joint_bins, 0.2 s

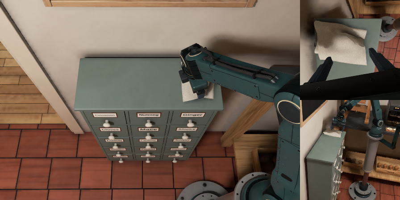R joints 6 21 111 23 45 97, 399 -124 1001, -1 -27 -96, -87 48 -12, 92. Camera 206 302 1792, 29 -31 -91, -71 -70 1

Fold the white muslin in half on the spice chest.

147 134 113 105 141 147 213
